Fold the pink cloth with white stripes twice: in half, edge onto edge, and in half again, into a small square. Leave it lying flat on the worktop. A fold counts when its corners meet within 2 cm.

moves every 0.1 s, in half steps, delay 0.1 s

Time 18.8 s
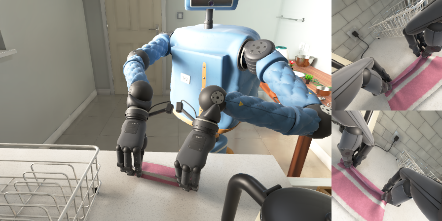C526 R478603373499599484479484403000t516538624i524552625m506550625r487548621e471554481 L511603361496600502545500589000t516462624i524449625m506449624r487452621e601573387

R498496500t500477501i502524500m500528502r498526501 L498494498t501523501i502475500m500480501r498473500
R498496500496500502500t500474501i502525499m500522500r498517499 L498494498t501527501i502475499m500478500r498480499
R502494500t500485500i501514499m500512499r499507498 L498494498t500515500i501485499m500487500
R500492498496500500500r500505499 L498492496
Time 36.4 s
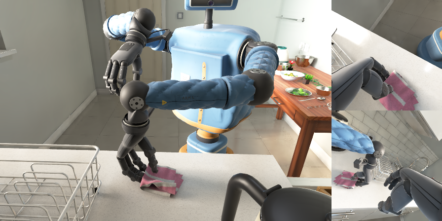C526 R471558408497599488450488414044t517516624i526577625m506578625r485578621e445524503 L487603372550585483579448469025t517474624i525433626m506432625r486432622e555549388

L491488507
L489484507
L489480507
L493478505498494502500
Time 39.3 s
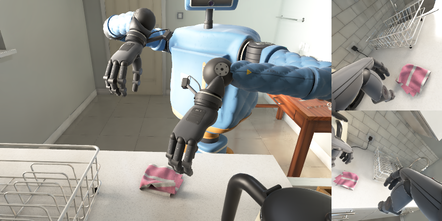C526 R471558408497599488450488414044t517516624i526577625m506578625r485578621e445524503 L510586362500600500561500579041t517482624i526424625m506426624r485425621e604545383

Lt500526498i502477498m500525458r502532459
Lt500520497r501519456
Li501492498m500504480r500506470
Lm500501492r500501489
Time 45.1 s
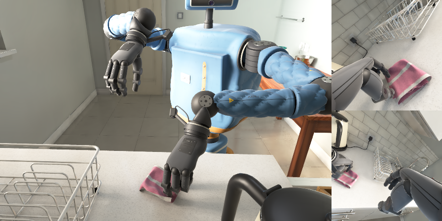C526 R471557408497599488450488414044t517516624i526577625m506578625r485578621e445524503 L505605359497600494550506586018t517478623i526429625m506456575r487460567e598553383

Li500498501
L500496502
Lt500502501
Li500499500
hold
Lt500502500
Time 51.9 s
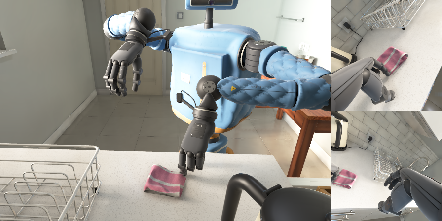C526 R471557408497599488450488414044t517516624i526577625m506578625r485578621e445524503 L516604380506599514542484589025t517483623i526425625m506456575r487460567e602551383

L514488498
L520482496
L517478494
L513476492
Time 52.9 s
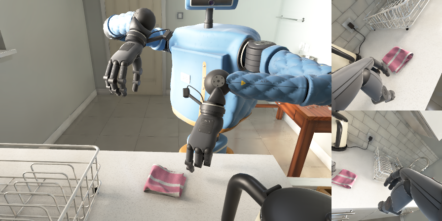C526 R471558408497599489450488414044t517516624i526577625m506578625r485578621e445524503 L521600377506599514542484589025t517483623i526425625m506456575r487460567e607549384

L500482514488522498500t500494499i499506499m500500498r500500498
L494476519482532498500t500498500i500502500m500500499r500501500
L489476522479540496500m500500501r500500501
L481478523477546497500m500500501r500500501
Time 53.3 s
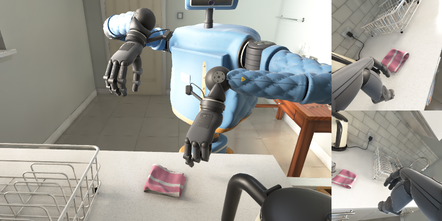C526 R471558408497599489450488414044t517516624i526577625m506578625r485578621e445524503 L520597379509599505555491583020t517479623i526429624m506456574r487460566e608548384

L473482524475548497500i500499500
L468490522475550497500
L466496520475550497500e487498496
L466504516473550497500e488500498
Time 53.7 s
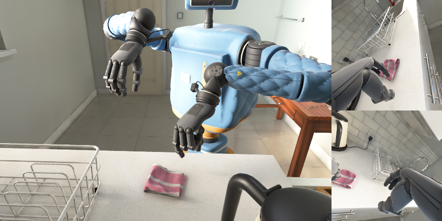C526 R471558408497599488450488414044t517516624i526577625m506578625r485578621e445524503 L515594383510598483581502558022t517480623i526427625m506456575r487460567e606548384

L467506512473550497500e490506499
L471512510475550497500e494506501
L474518505475550497500
L480520498477544497500
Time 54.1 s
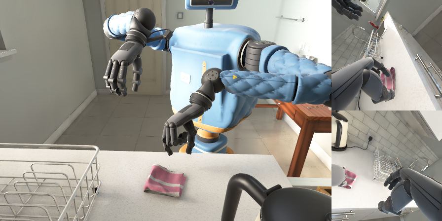C526 R471557408497599489450488414044t517516624i526577625m506578625r485578621e445524503 L507596384502592462597507523022t517480623i526427625m506456575r487460567e605549384

L486520498480538498500
L492516497484530500500
L498512496490522499500
L500504498494512499500
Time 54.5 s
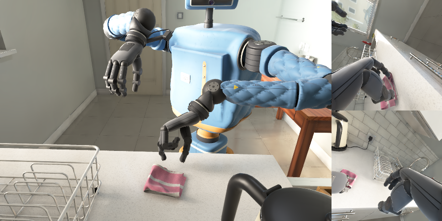C526 R471558408497599489450488414044t517516624i526577625m506578625r485578621e445524503 L503600383491586449599506492022t517480623i526427625m506456575r487460567e606550384

L500498502498504500500
hold
hold
L492502499501500492500
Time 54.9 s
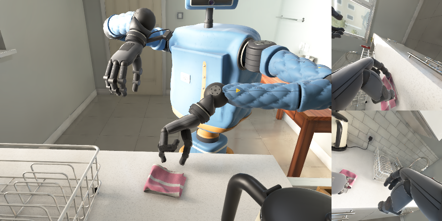C526 R471558408497599488450488414044t517516624i526577625m506578625r485578621e445524503 L503601382488584448599506486022t517480623i526427625m506456575r487460567e607551384

L487506494500498486500
L487506492499498490500
L493504491500496498500
L499502488500496504500
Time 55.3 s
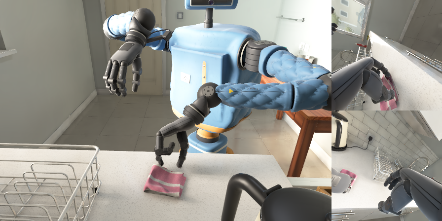C526 R471558408497599489450488414044t517516624i526577625m506578625r485578621e445524503 L501603380494585448599499487022t517480623i526427625m506456575r487460567e602550383

L499502488501496508500
L499504494501496512500
L502504500500498516500
L502506502500500514500
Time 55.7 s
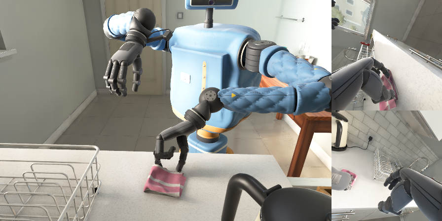C526 R471558408497599488450488414044t517516624i526577625m506578625r485578621e445524503 L501604378490585448599506491022t517480623i526427625m506456575r487460567e604552384

L502504502501500510500
hold
L500502504
hold
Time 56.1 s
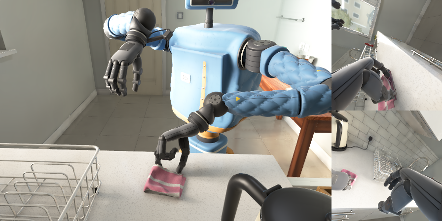C526 R471557408497599488450488414044t517516624i526577625m506578625r485578621e445524503 L501605378484584449599512491022t516480623i526427625m506456575r487460567e607553385

L500502504500500500500
Lt502500500
hold
Lt502503500i500497500
L498502502t503510500i501490500
L496502502500502500500t503514500i501486500
L495502505500504500500t503514500i501490500
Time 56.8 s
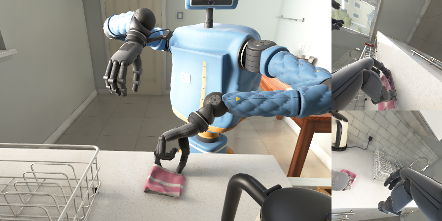C526 R471558408497599488450488414044t517516624i526577625m506578625r485578621e445524503 L500605378484584448599513491025t516482623i526424625m506456575r487460567e607553385

L497502504t503512500i501494500
L497502504502502500500t503511500
L495502505502504500500
Li501494500
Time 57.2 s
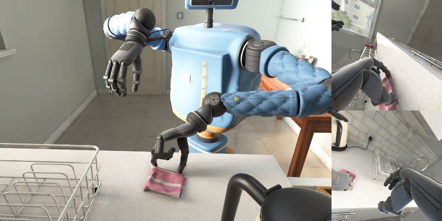C526 R471558408497599488450488414044t517516624i526577625m506578625r485578621e445524503 L499605378483584449599513488036t516490623i527418625m506456575r487460567e606553384

L497502504500502500500t503509500
Lt503508500i501492500
hold
Li501491499
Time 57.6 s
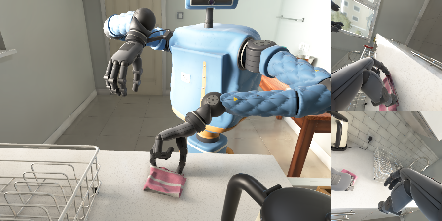C526 R471558408497599488450488414044t517516624i526577625m506578625r485578621e445524503 L498605378483584449598512487037t517492623i527419625m506456575r487460567e605553384

hold
Li501490500
Lt503507500
Li501490500
Lt502506500
Lt500496500i499505500m500500499r500500499
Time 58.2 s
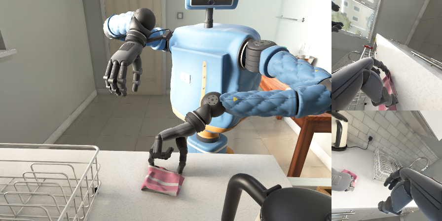C526 R471558408497599488450488414044t517516624i526577625m506578625r485578621e445524503 L498605378483584449598512486043t517494623i527413625m506456575r487460567e605553384

Lt500487500i499514500m500500497r500500497
Lt501479499i498521498
Lt502478498i499520497m500500497r500500497
Lt502486498i499512498m500500497r500500497
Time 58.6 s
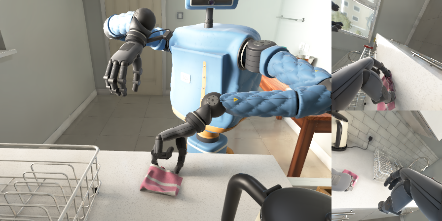C526 R471558408497599489450488414044t517516624i526577625m506578625r485578621e445524503 L498605378483584449598512487021t516480623i526429624m506456572r487460564e605553384

Lm500500497r500500497
Lt499500501i500499501m500500497r500500497
Lt499504501i500497501m500500497r500500497
Lt499502501i500498501r500499499
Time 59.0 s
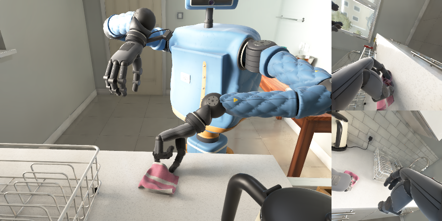C526 R471557408497599488450488414044t517516624i526577625m506578625r485578621e445524503 L498605378482584449598512487009t517471622i525436623m506456569r487460560e605553384

hold
Lm500500502r500499502
Lt500501501i500499501m500500503r500500502
Lm500500503r500501503
Lm500500503r500501503
hold
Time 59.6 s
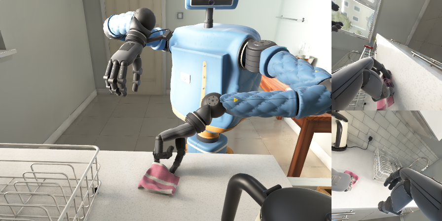C526 R471557408497599488450488414044t517516624i526577625m506578625r485578621e445524503 L498605378482584449598513487012t517474624i525434625m506456570r487460563e605553384

Lt500499500m500500502r500500502
Lt501500500
Lt500505500i500495500m500500502r500500501
Lt500512500i501488500m500500502r500500502
L500498502500500498500t500515500i501485500m500500502
Lt500513500i501487500
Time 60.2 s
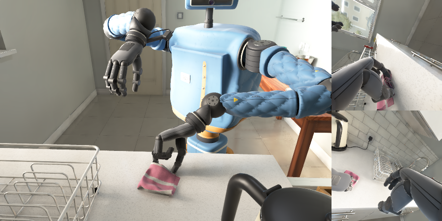C526 R471558408497599488450488414044t517516624i526577625m506578625r485578621e445524503 L498605378482584449598512487021t516480624i526427625m506456574r487460566e605553384

L500500502t501511500m500500501
L500500502500500498500i500498500
Lt502506500
Lt503505500
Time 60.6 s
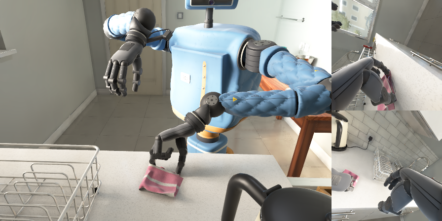C526 R471558408497599488450488414044t517516624i526577625m506578625r485578621e445524503 L498605378484585449599511486036t515490623i527418625m506456575r487460566e605553384

hold
L500500504500500498500t503503500
hold
Lt502496500i500504500m500500499
L500496504t501491500i499508500m500500497r500500497
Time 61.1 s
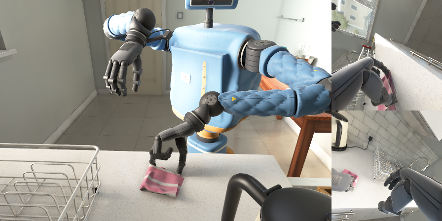C526 R471558408497599489450488414044t517516624i526577625m506578625r485578621e445524503 L498605378485585449599509486038t516492623i527418625m506456575r487460566e604553384

L503492508500500500500
L504488518m500500497r500500497
L507486523502500500500t500496500i500503500m500500497r500500497
L507482523512500497500t499502500i500497500m500500499r500500499
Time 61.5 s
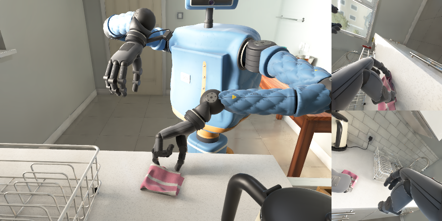C526 R471558408497599489450488414044t517516624i526577625m506578625r485578621e445524503 L499604381485585449599509486025t517483623i526426625m506456571r487460563e605553384

L506476519521500491500t500506500i501492500m500500504r500500504e496476497
L504470514525502489500e494474497
L501478508515502494500e494486499
L501492506506500499500t500502500i500499500e496494499
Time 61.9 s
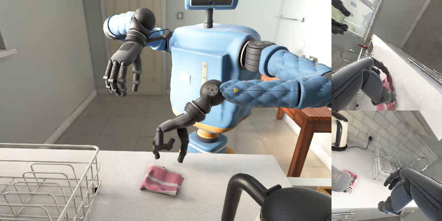C526 R471557408497599488450488414044t517516624i526577625m506578625r485578621e445524503 L500600384490592462599506487033t517488623i527419625m506456574r487460566e605549384

L500498504
hold
hold
R500498504 L500500504494500499500t500494500i500505500
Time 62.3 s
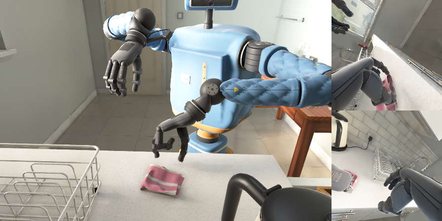C526 R471557408497599488450488414044t517516624i526577625m506578625r485578621e445524503 L500600384490593463599506487035t517489623i527419625m506456575r487460567e605548384

L500504502490498499500t500488500i499511500
L498504502488498499500t500488500i499512500
L498502502488498499500t500499500i500502500
L498502502488498499500t500491498i499509498m500500498r500500498
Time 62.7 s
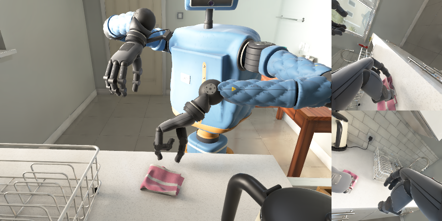C526 R471558408497599488450488414044t517516624i526577625m506578625r485578621e445524503 L500601384491590457599504488019t517478623i526429625m506456575r487460567e604549383

L498504502488498499500t500499500i500503500m500500501r500501500
L500504502488498499500t500498500m500500501r500500501
L498502502490498499500t500499500i500501500m500500501r500500501
L498504496494496497500t501488498i499511497m500500497r500499498
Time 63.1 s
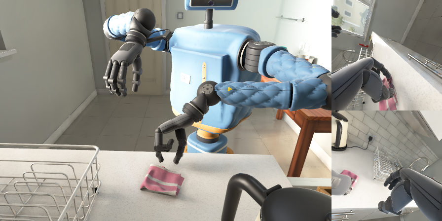C526 R471558408497599489450488414044t517516624i526577625m506578625r485578621e445524503 L500602383492586449599503489015t517477623i525432625m506456575r487460567e602550383

L495506491498496496500t500500501i500501500m500500499r500500499
L497506488500496502500t500495499i499505499m500500499r500500499
L499504490501496510500t499505501i500493502m500500502r500500501
L501504494500498514500r500500501
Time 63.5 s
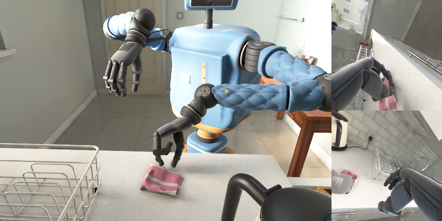C526 R471558408497599489450488414044t517516624i526577625m506578625r485578621e445524503 L499604381493585448600503492007t517471623i525438624m506456574r487460566e600551383

L502506498500500514500t500504501
L502506502501500510500
L502504502501500506500
L500502504
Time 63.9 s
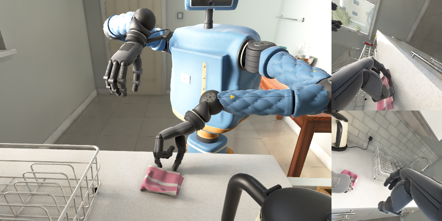C526 R471558408497599488450488414044t517516624i526577625m506578625r485578621e445524503 L499605380486584448599512493014t517475624i525433625m506456575r487460566e604553384

hold
hold
L499502504500504496500t500503500i500497500
L497502504499506494500t500509500i501490500
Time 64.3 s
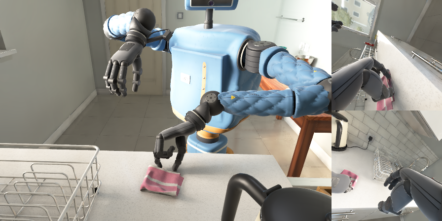C526 R471558408497599488450488414044t517516624i526577625m506578625r485578621e445524503 L499605380485584448599512492014t517475624i525433625m506456575r487460566e604553384

L495502505499506494500t500513500i501485500
L495502505500506496500t500509500i501484500
L495502505500504496500t500506500i501488500
L495502505500502496500
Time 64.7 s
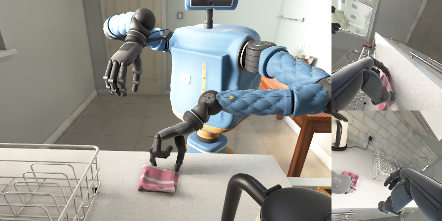C526 R471558408497599488450488414044t517516624i526577625m506578625r485578621e445524503 L498605380485584448599510488032t516486624i527418625m506456575r487460566e603553383

L495500505500502496500t501503500
L495500505t501497500
L497502504500502498500t501492499i500506500m500500499r500500499
Lt501486499i499512500m500500497r500500497
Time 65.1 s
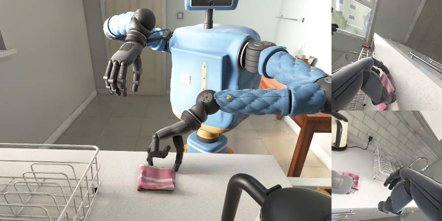C526 R471558408497599489450488414044t517516624i526577625m506578625r485578621e445524503 L497605381486584448599508487035t517487624i527415625m506456575r487460566e601552383

Lt501482497i499518498
L502502502m500500497r500500497
L502502502t500492499i499508499m500500497r500500497
Li500503500m500500497
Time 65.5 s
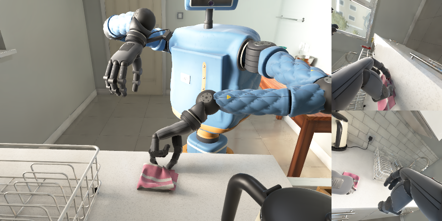C526 R471558408497599488450488414044t517516624i526577625m506578625r485578621e445524503 L496605381486584448599508486008t518469621i526432623m506456572r487460563e601553383

Lt499501501i500500501m500500497r500500497
L502496504t499502501i500498501m500500497r500500497
L502490504r500499498
L503486510t500502501m500500499r500499501
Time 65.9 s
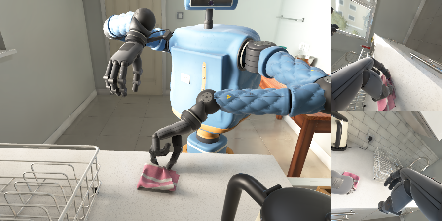C526 R471558408497599488450488414044t517516624i526577625m506578625r485578621e445524503 L497605381486584448599508486009t517469622i526431624m506456568r487459559e601552383

L505486522m500500502r500500503
L511484527t500502501i500499501m500500503r500500503
L517480526t500511501i501495501m500500507r500500506
L527476519t500515501i501491501r500501505
